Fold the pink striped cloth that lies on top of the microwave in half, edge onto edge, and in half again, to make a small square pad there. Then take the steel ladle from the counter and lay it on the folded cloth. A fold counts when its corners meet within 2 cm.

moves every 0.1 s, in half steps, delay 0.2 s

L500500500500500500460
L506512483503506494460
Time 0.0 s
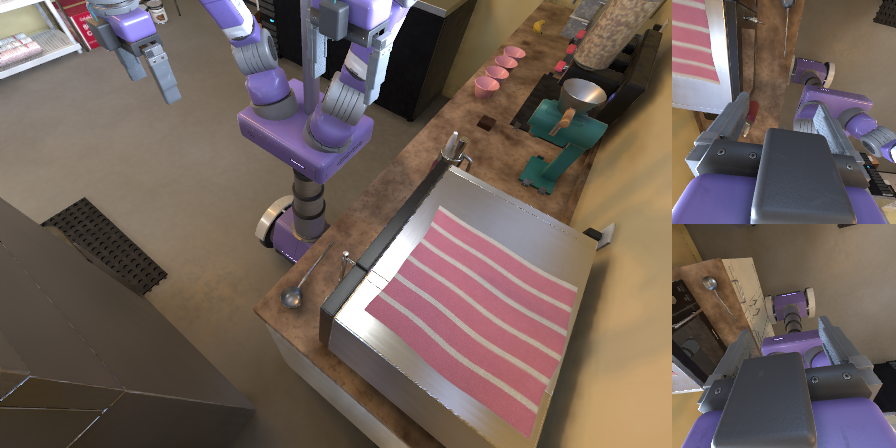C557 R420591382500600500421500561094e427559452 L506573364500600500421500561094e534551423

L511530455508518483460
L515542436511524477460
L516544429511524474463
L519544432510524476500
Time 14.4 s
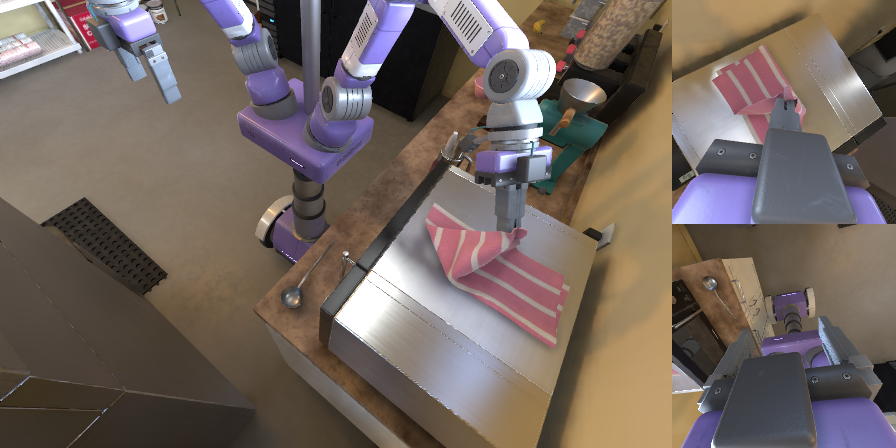C557 R420591382500600500421500561094e427559452 L576603316514575435402500478002e536552422

L470480516
L465516513
L463544514
L468558519
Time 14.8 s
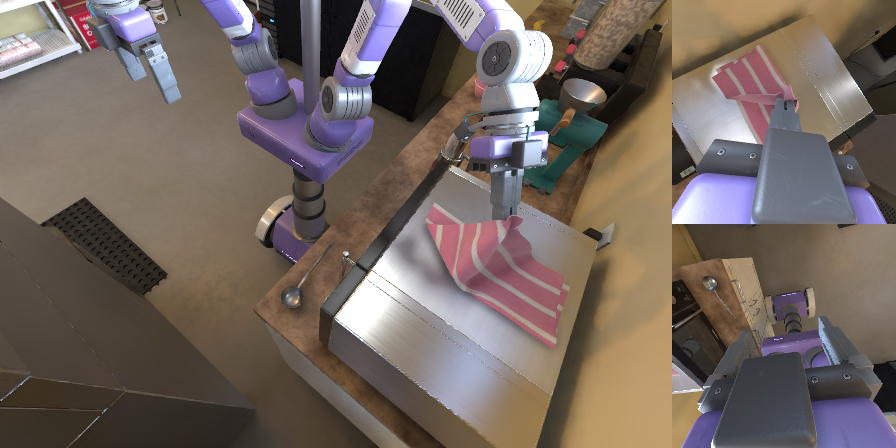C557 R420591383500600500421500561094e427559452 L570600319515575435402500478002e534551426

L475552523
L485538524
L493522516
hold
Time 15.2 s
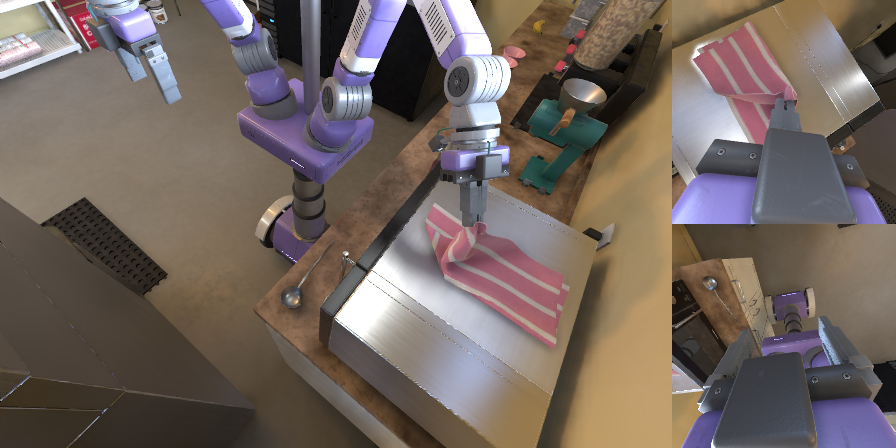C557 R420591382500600500421500561094e427559452 L565611324515575435402500478002e532550431

hold
hold
hold
hold
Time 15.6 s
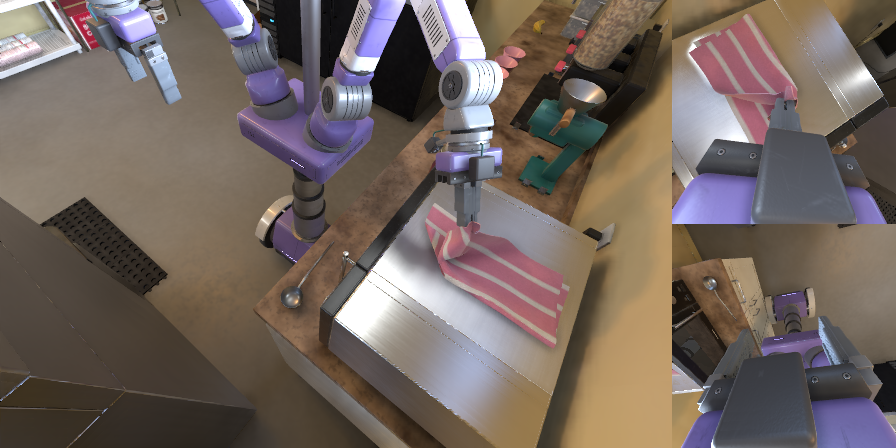C557 R420591382500600500421500561094e427559452 L564612324515575435402500478002e532550431

L510476493500508500500
L520452486500514500500
L520440477500516500500
L512436467500516500500
L501442462500514500500
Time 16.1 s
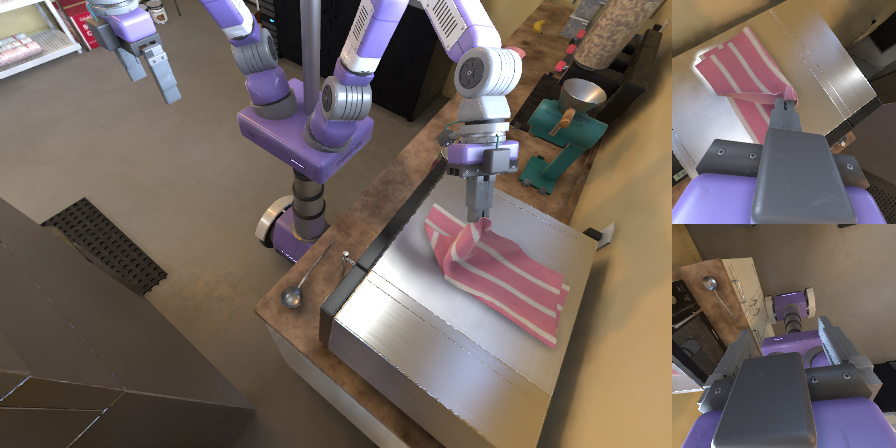C557 R420591382500600500421500561094e427559452 L568602321508575434401500488002e534551429

L495454465500508500500
L496474479
L499492493
hold
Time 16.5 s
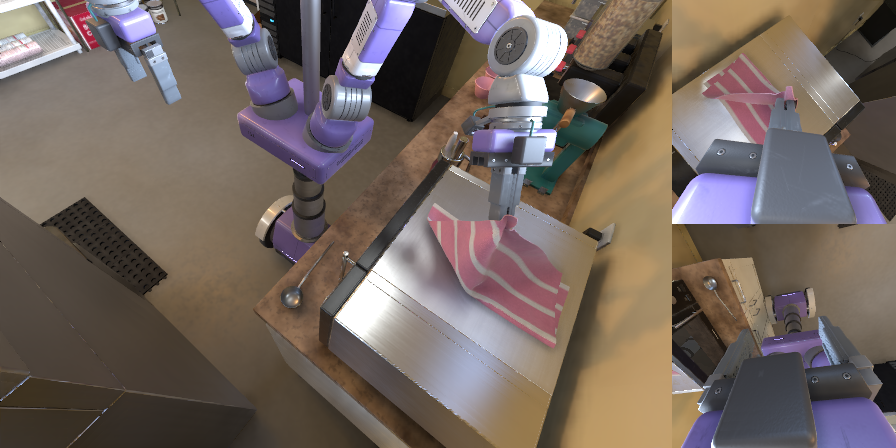C557 R420591382500600500421500561094e427559452 L567594315504575434400500493002e536552423

hold
hold
hold
hold
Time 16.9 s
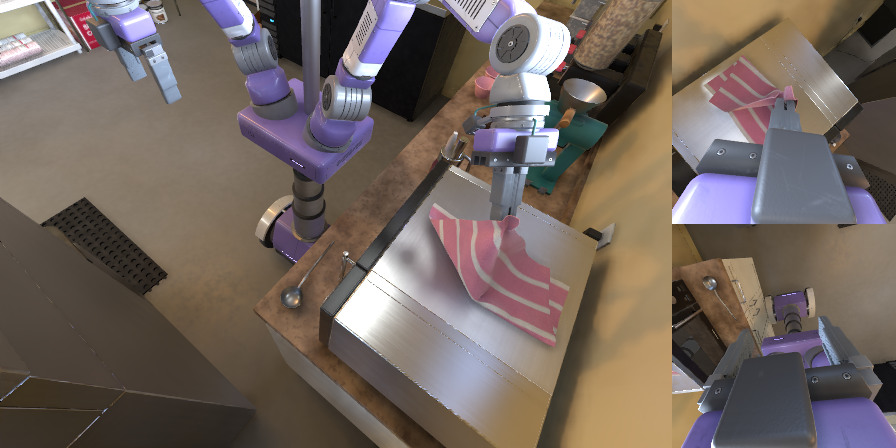C557 R420591382500600500421500561094e427559452 L567594314505575434400500493002e536552423

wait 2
L499502501
L489512514
L480522528
L473534536e483492537
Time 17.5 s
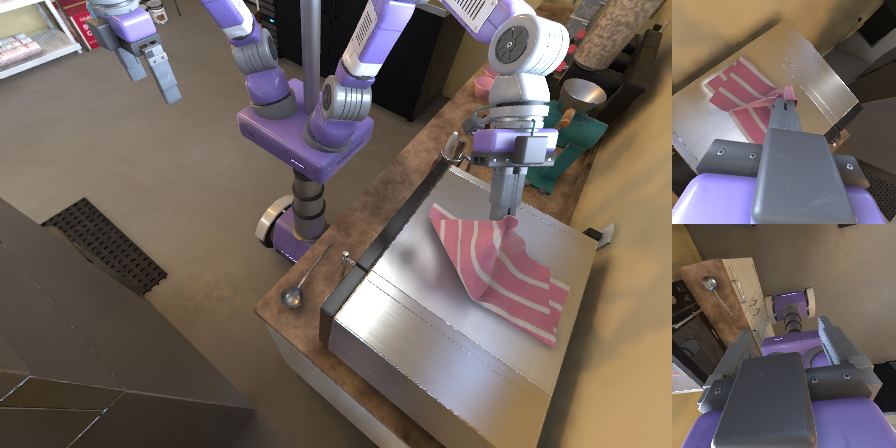C557 R420591382500600500421500561094e427559452 L566595316505575434400500493002e536552424

L471544533500502500500e482492533
L476552521
L480556509
L484556502
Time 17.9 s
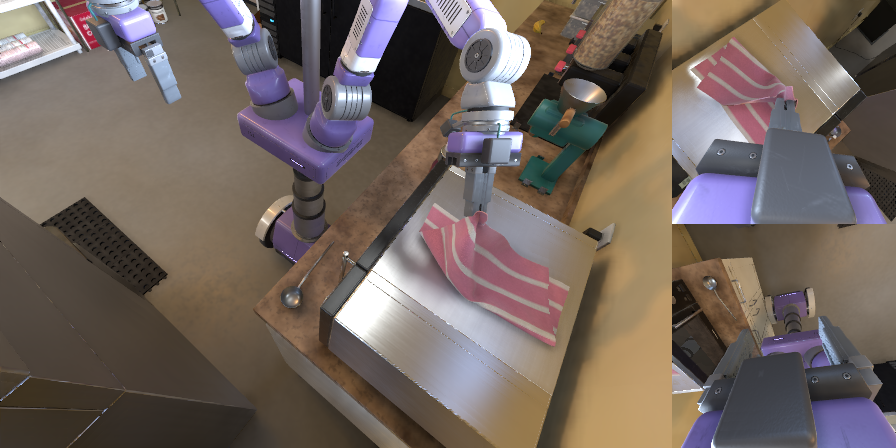C557 R420591382500600500421500561094e427559452 L561604322504574433400500494002e533550431

L489548497
L494528497
hold
hold
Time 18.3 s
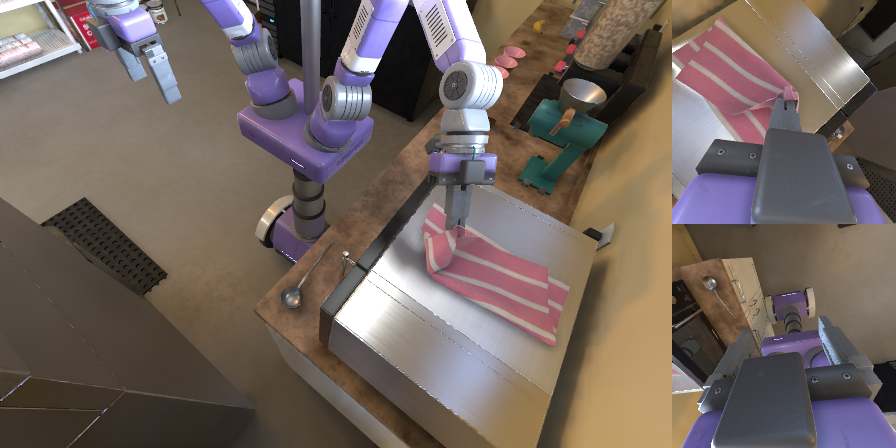C557 R420591382500600500421500561094e427559452 L558614322504575434400500494002e534550430

hold
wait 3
L501490493500484500500
L503480483500470500500
L501478479500466500500
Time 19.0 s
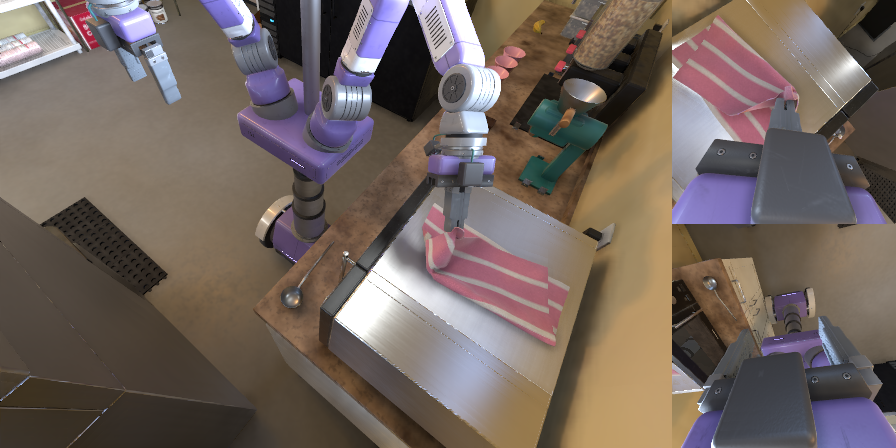C557 R420591382500600500421500561094e427559452 L558613321507575434401500489002e533550430

L500478480500466500500
L501478482500466500500
L503478480500464500500
L501478482500464500500
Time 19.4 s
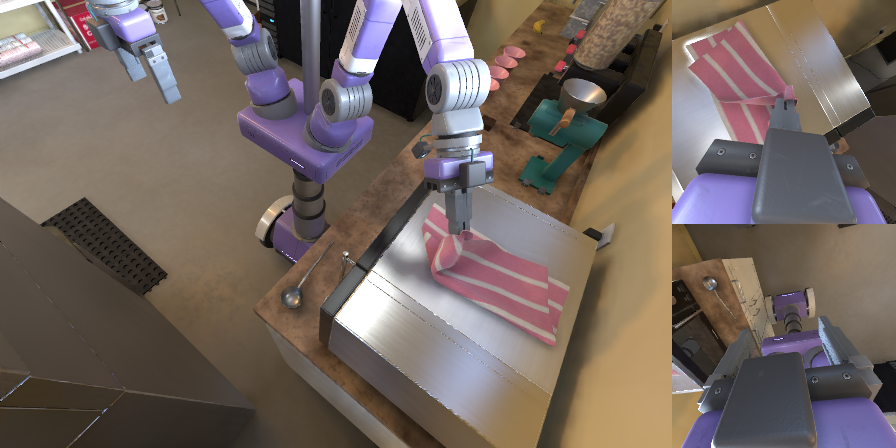C557 R420591382500600500421500561094e427559452 L558609318522575437406500467002e528550425

L501480482500466500500
L501480484499466499500
L503482486499464499500
L503482486500464500500
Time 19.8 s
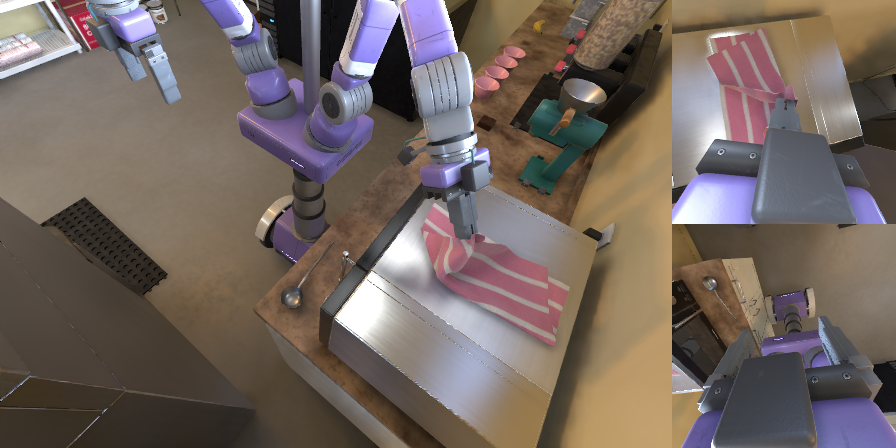C557 R420591382500600500421500561094e427559452 L559603313540575447419501441002e529551419

L500484486500466500500
L498484487499466499500
L500486492499464499500
L500488494500464500500
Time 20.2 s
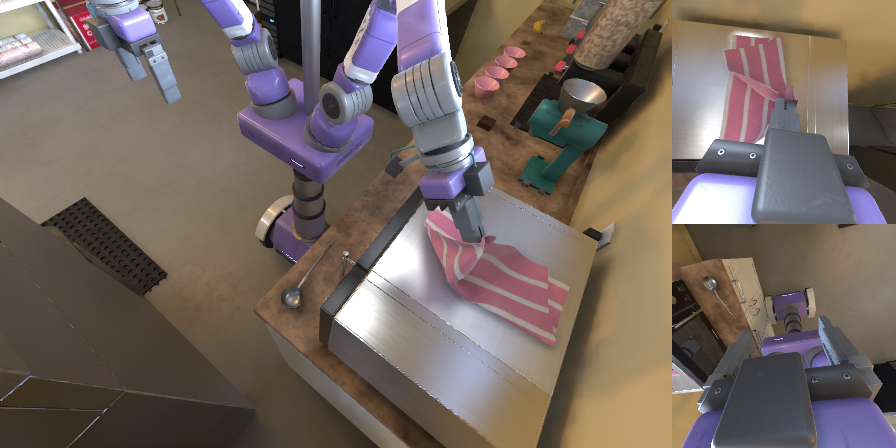C557 R420591382500600500421500561094e427559452 L559600310553575459438501421002e536556409

L499490493500466500500e522538440
L499494496500466500500e514538443
L500496500500468500500
L496496507
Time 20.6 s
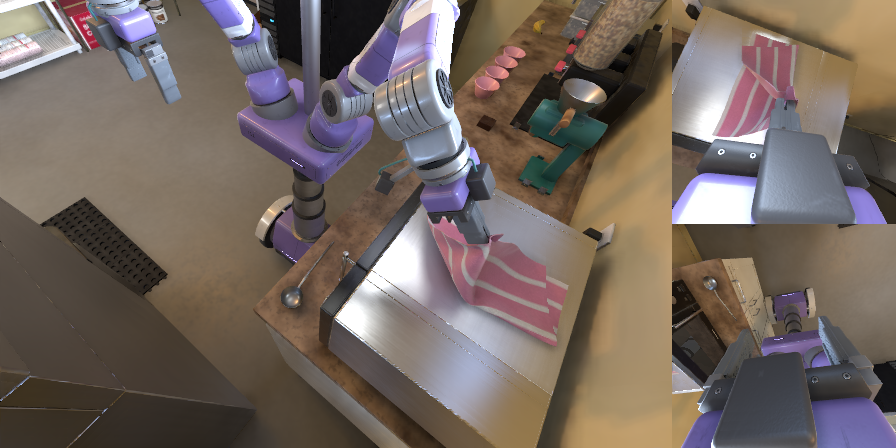C557 R420591382500600500421500561094e427559452 L559597309561575473458500409002e541564396

L494500517500500497500
L493506533499516499500
L489516543500528500500
L483524551501534501500
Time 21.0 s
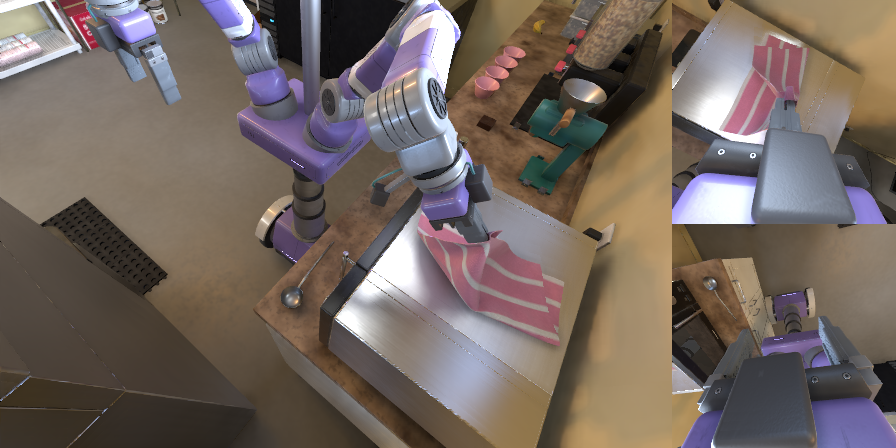C557 R420591382500600500421500561094e427559452 L558597311563574477466500406002e539561399

L478532551501534501500
L475538548501534501500
L472542543501534501500
L469544534499534501500
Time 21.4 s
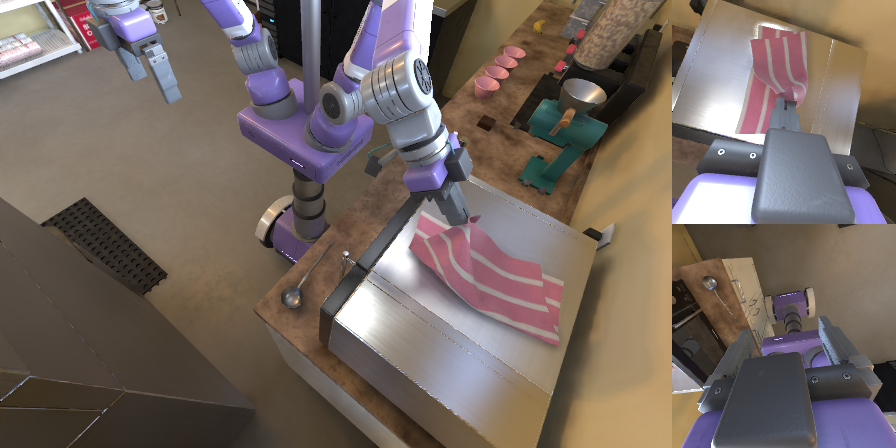C557 R420591382500600500421500561094e427559452 L553605324554574461441501419002e526550421

L468546524499534501500
L466546517501534501500
L466544512501532501500
L479528507501520501500
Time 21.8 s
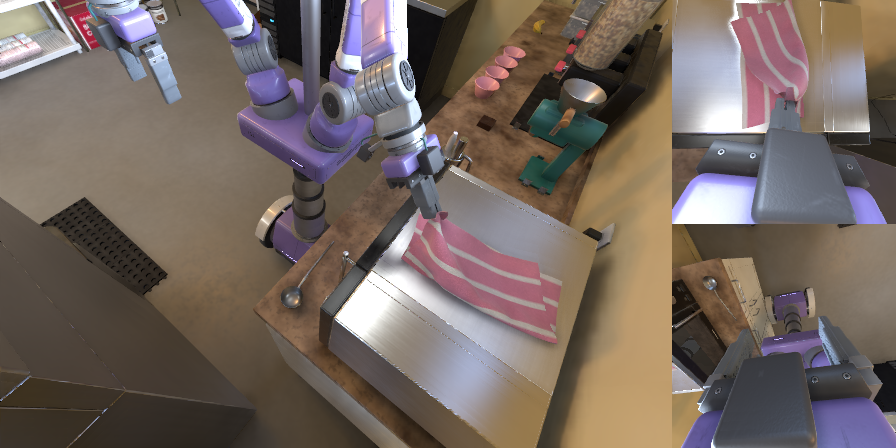C557 R420591382500600500421500561094e427559452 L547613329544574449424500435002e520548432

hold
hold
L499500499500500500500
hold
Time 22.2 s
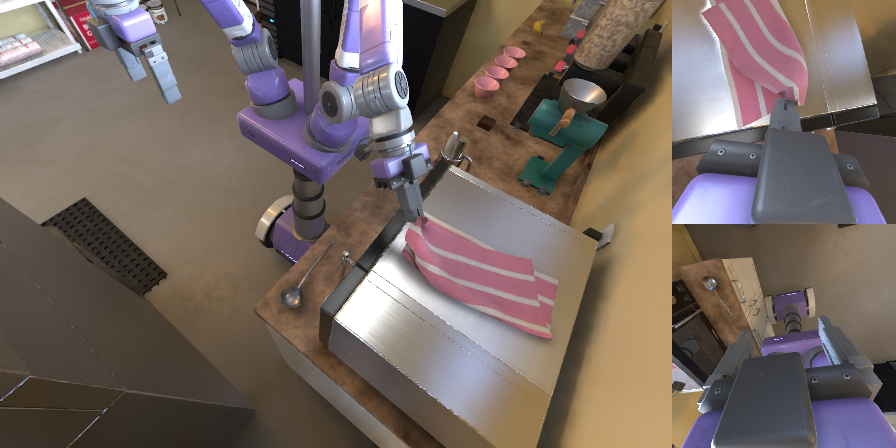C557 R420591382500600500421500561094e427559452 L544618331537575445417500445002e520548433

hold
hold
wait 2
L508478497500510500500
L518456496500520500500
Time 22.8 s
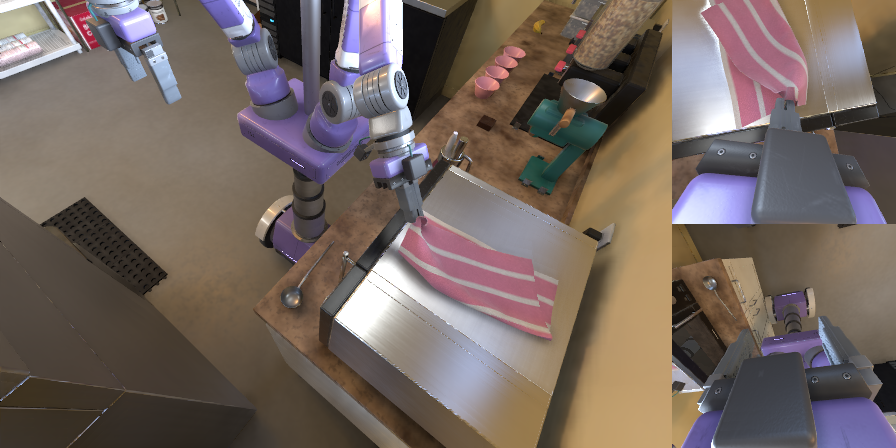C557 R420591382500600500421500561094e427559452 L544618331536575444416500446002e520548433

L531448503500522500500
L540452511500522500500
L543460519500514500500
L540472522500506500500
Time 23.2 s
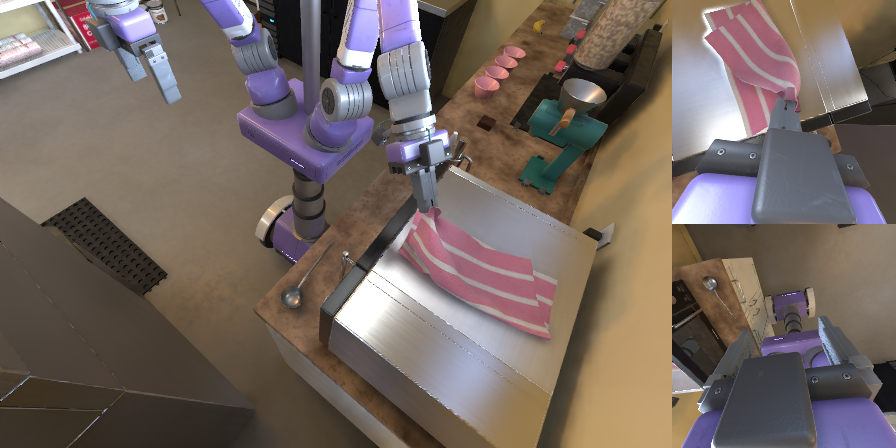C557 R420591382500600500421500561094e427559452 L551607332527575439408500460002e525549440

L523486514
L507496504
hold
hold
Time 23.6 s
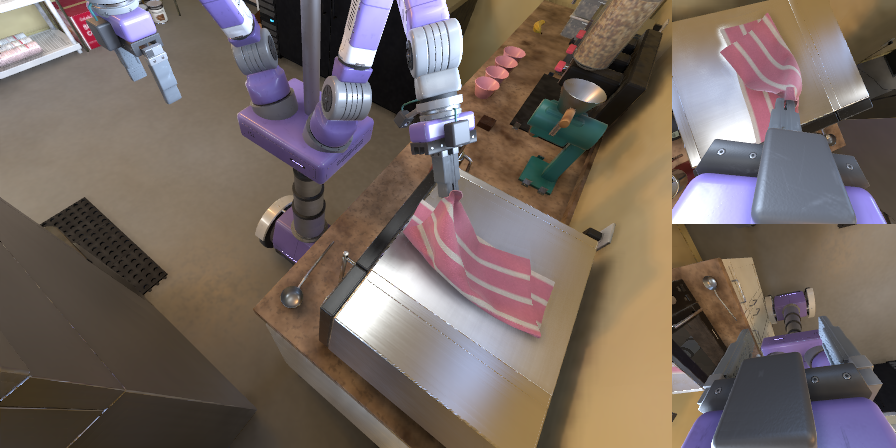C557 R420591382500600500421500561094e427559452 L555604334526575439408500461002e527549443

hold
hold
hold
hold
hold
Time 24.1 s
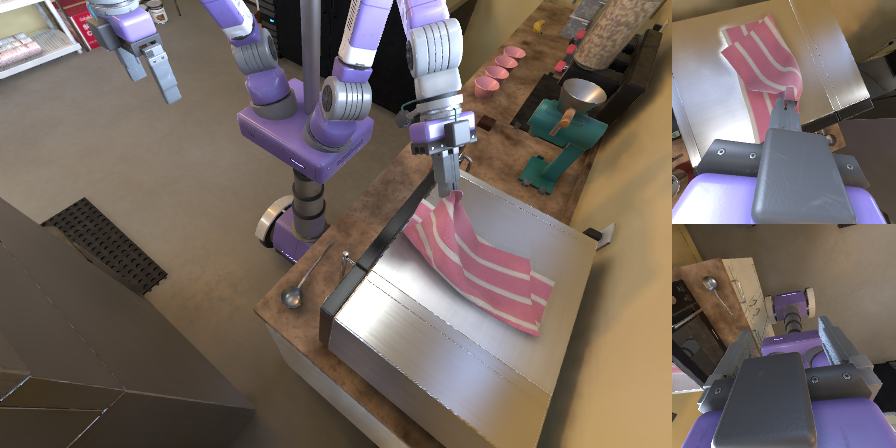C557 R420591382500600500421500561094e427559452 L555604334526575439408500461002e527549443

hold
L493514501500504500500
L483528503500508500500
L476536504500510500500
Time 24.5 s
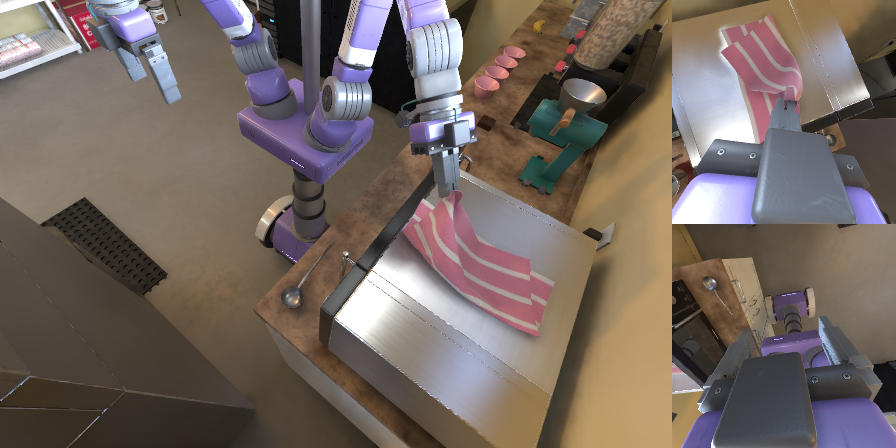C557 R420591382500600500421500561094e427559452 L555605335525575438407500462002e527549443

L473540507500510500500
L475544512500510500500
L477548514500510500500
L480550520500510500500
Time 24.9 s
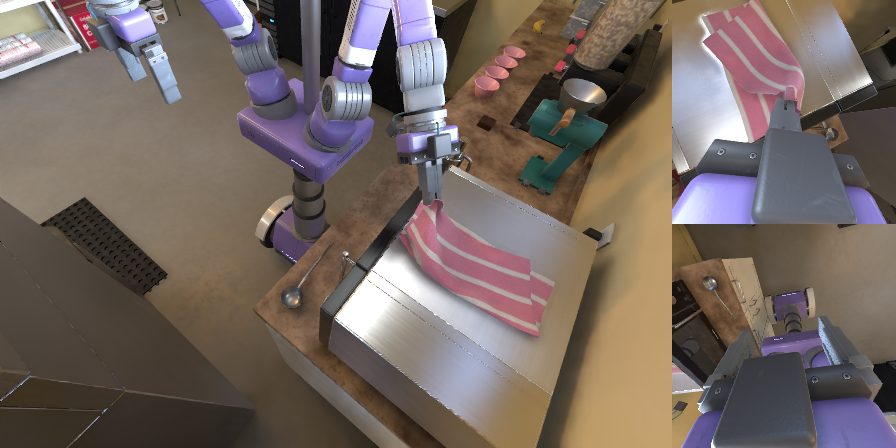C557 R420591382500600500421500561094e427559452 L549614336521575437405500469002e527549444

L483550526500510500500
L486546528499510501500
L487542527501508501500
L490536521501504501500
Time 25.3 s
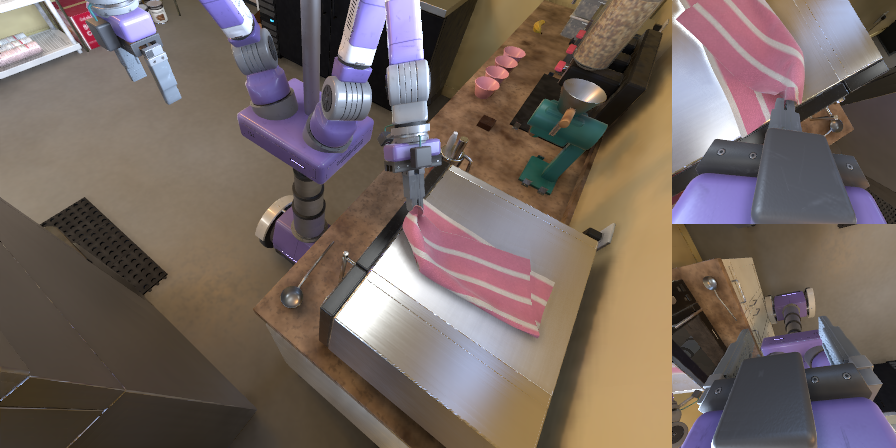C557 R420591382500600500421500561094e427559452 L545625341516574435403500476002e527549447

L493532516
L496520507
hold
hold
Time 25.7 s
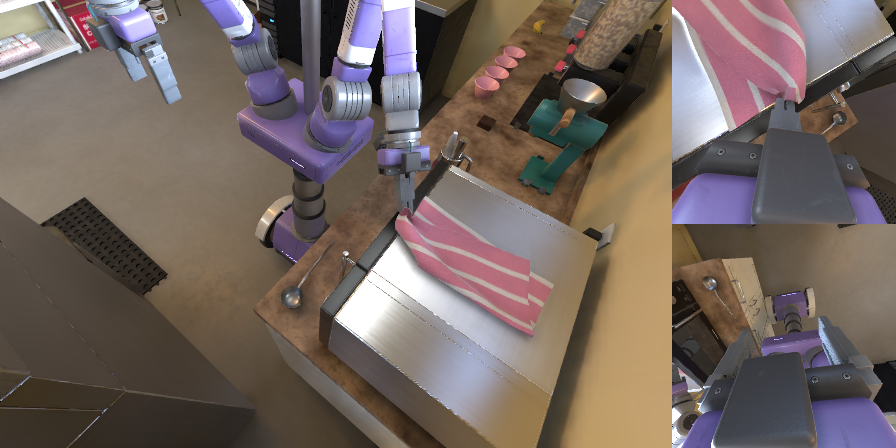C557 R420591382500600500421500561094e427559452 L544632345514575435402500478002e526549446

hold
R537508491501512490460 L500500500500500500522
R575518481504524482460
R589520475505528477460
R589518475505528477500 L501498501
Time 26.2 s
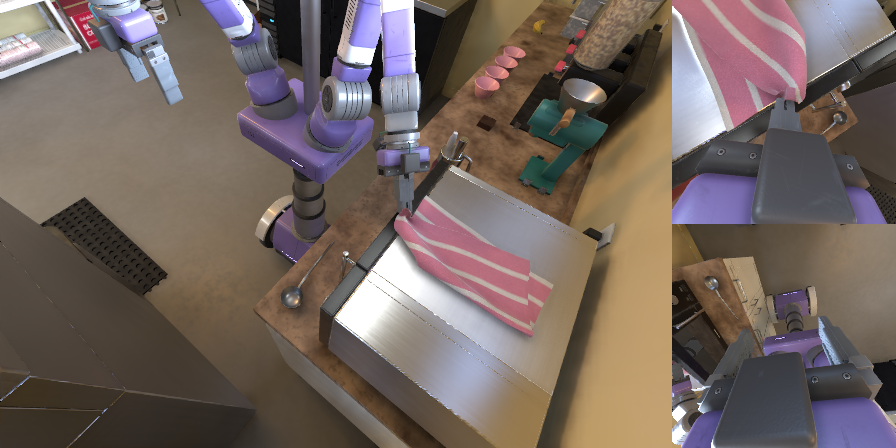C557 R428593380507600501427504568093e429560450 L543632345514575435402500478002e526549446

R586518478504528479460 L497490514
R586518478503526477470 L496480527499502499510
R586518478504526476500 L510470532499506499500
R586518475505528477500 L528462528500510500500
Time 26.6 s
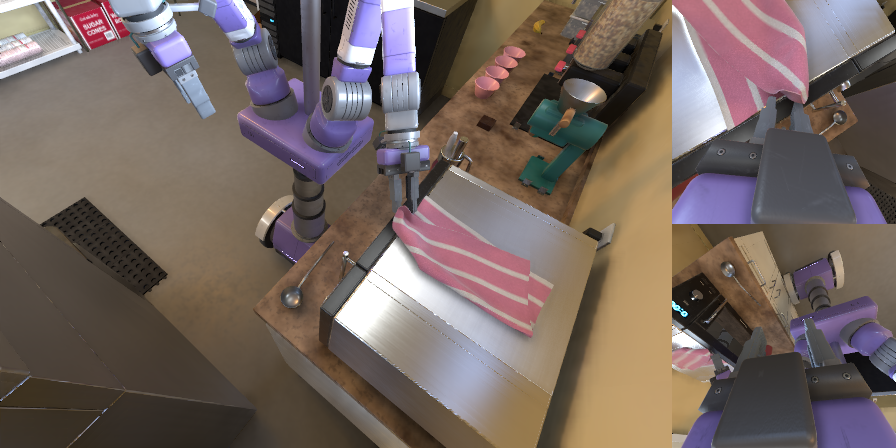C557 R446597376522598502442511581042e432561446 L543630347514575435402500478031e526550451

R589518475504528479500 L554458517500518500500
R588518477503528477500 L575458504499526501500
R586518475503528477500 L585466488499530501500
R585518474504526479500 L586478472499530501500
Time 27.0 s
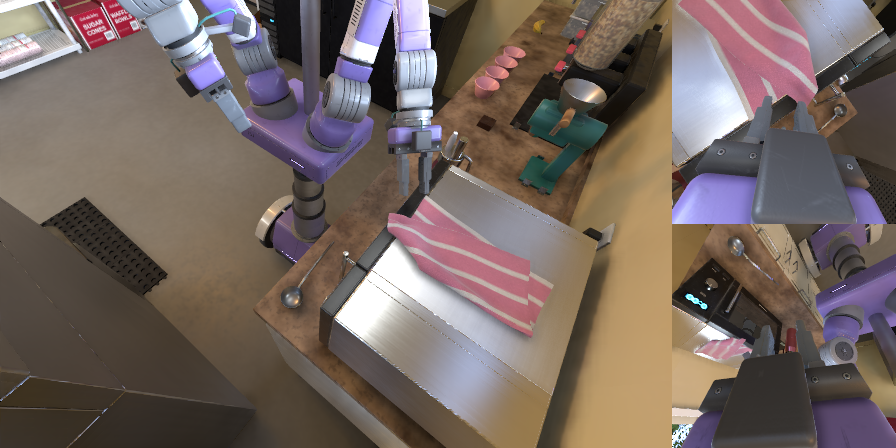C557 R465601371538592499463516592034e436562444 L552621352507574433401500489034e542558463

R583518472505526477500 L582492454499530499500
R583516472504528476500 L579502443499530499500
R583516472503528477500 L577506441497528500500
R583518472504528479500 L576504443497528500500
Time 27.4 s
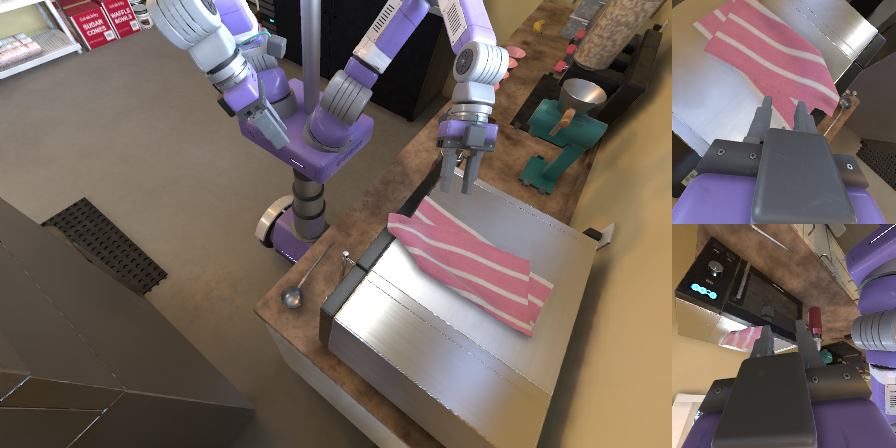C557 R484605365553585493486517598034e439563442 L570617344490573432401499513034e564568455

R582522471504528479500 L576504443497528500500
R579524465503528477500 L575506441496528499500
R582528463503526480500 L566512444497526497500
R585532460503524480500 L555518450499520499500
